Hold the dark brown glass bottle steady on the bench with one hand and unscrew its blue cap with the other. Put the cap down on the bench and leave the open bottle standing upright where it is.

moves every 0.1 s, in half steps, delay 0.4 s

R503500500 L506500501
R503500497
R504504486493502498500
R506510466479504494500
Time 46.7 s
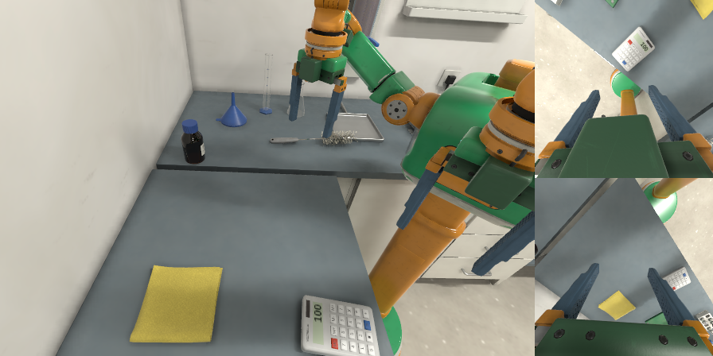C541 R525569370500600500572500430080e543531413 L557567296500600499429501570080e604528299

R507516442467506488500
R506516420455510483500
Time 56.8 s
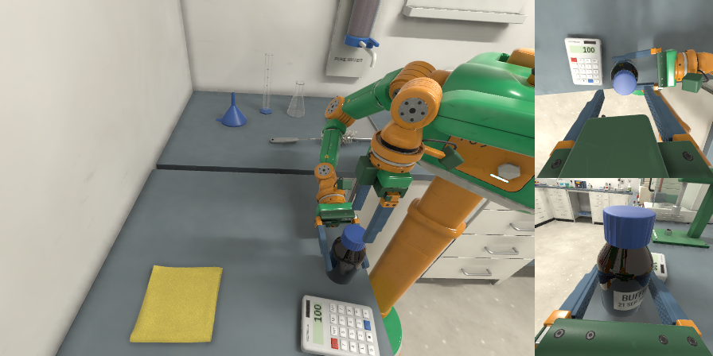C541 R549627321509529405400501491070e559584419 L549596326501600499503501600065e594534302

L503500500
L503500500
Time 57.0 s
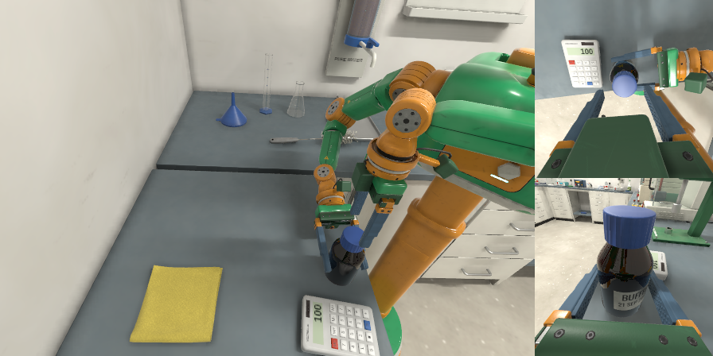C541 R548627321509529405400500491070e559584419 L548597326501600499504501600065e594535302

hold
hold
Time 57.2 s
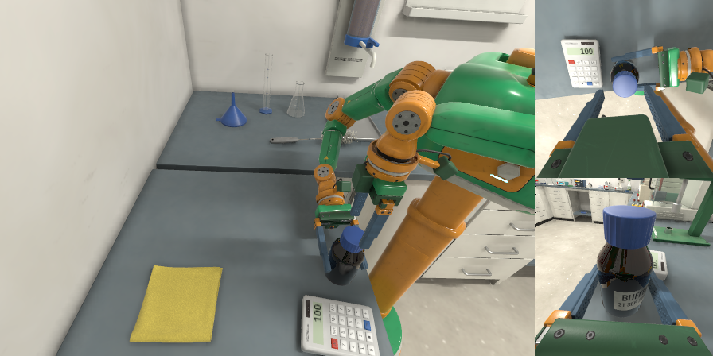C541 R548627321509530405400500491070e559584419 L549598326500600499504501600065e594535302

hold
R506498501 L507498499e501492502
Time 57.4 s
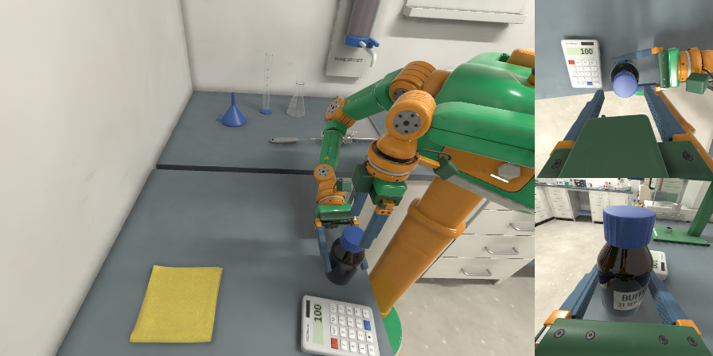C541 R549627321509530405400500491070e559584419 L548598326500600499504501600065e594535302

L508498501
hold
hold
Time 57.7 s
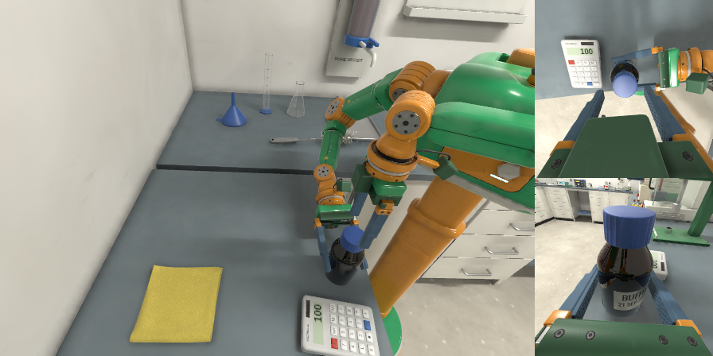C541 R548627321509530405400500491070e559584419 L548598326500600499504501600065e594535302

hold
R503500500 L503510500500514500500
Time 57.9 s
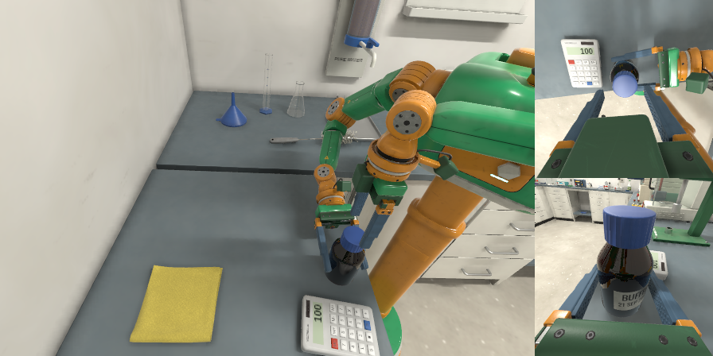C541 R549627321509529405400500491070e559584419 L549597326500600499504501600065e594534302

R504502499 L504520502501530502500
R504502499 L505530503501540502500
R503502500 L504536502501542502500
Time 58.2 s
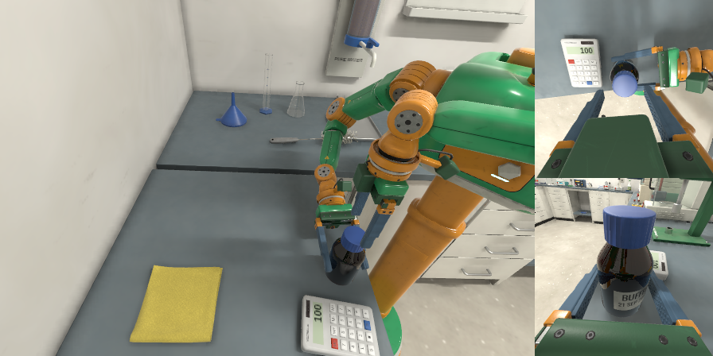C541 R549627321509530405400500491070e559584419 L549597326500600499504501600065e594534302

R503502500 L504538502500528500500
L504536502500510500460
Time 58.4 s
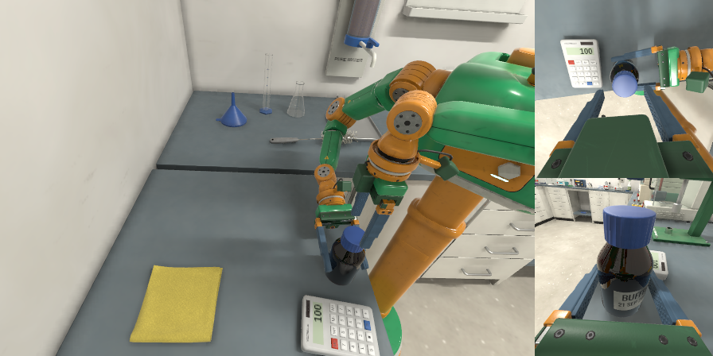C541 R549627321509530405400500491070e559584419 L549599326500600499511501599065e594535301

L503522500500500500460
L503508500500500500460
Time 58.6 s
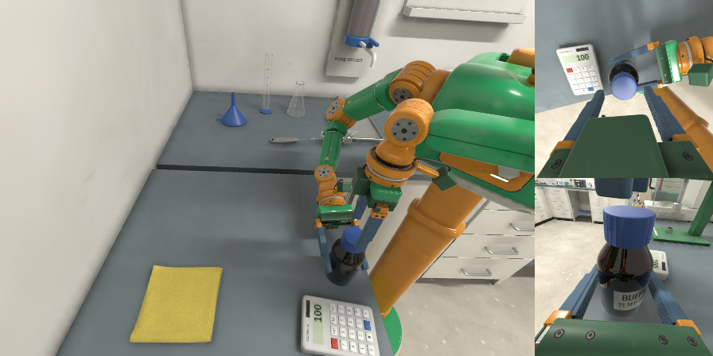C541 R549628321509529405400500491070e559585419 L549602326500600500526500597065e594538301

L504502502501500502490
L504502502501494502490
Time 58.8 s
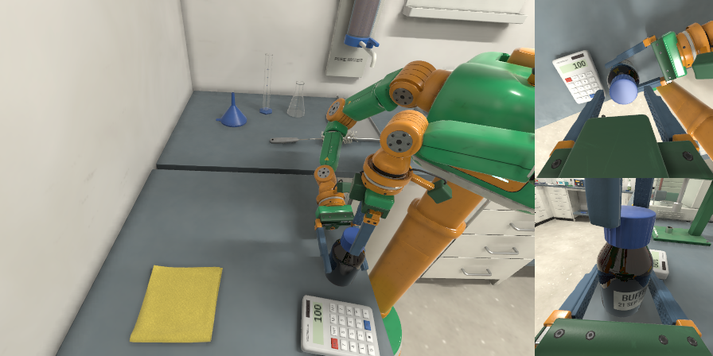C541 R549628321509529405400500491070e560585419 L549607327500600500534500594065e593540301

L503502500500466500490
L501502502500430500500
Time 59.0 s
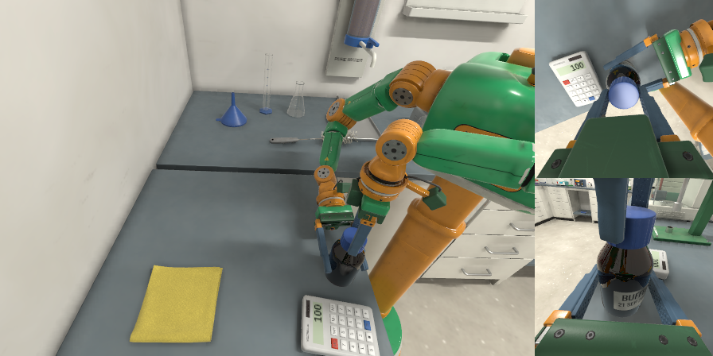C541 R549628321509530405400500491070e559585419 L549608326500600500534500594046e593540301

R500498500498504501500 L501502502500400500500
L503502500500382500500
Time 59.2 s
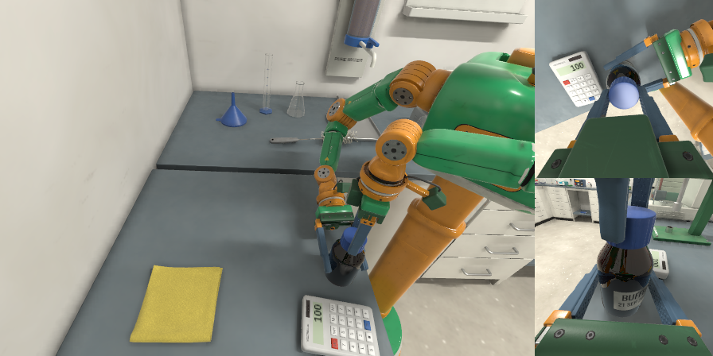C541 R549628321509530405400500491070e559585418 L549608326500600500534500594046e593540301

R502498499 L503502500500376500500
L503502500500378500500
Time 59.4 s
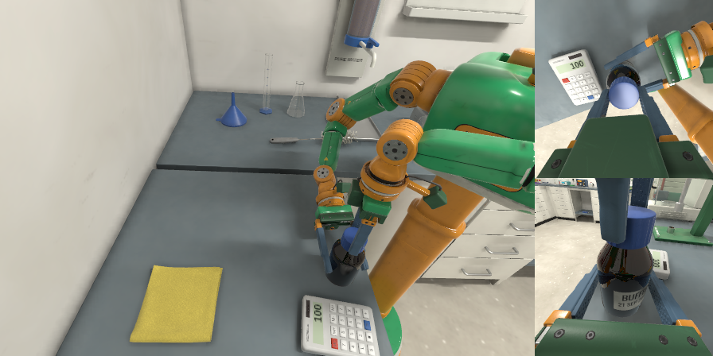C541 R549628321511530405401501489070e559585418 L549608326500600500526500597046e593540301

L504502499500378500500e499488508
L506502501500378500500
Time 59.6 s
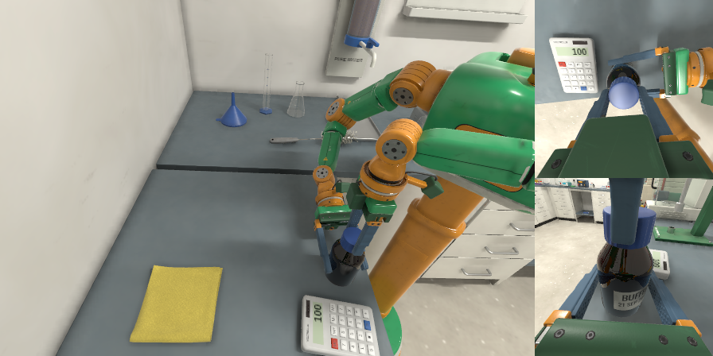C541 R549628321510529405401501490070e559585418 L549608327500600500481500598046e593539301

L506500501502378499500
L504500502502378499500
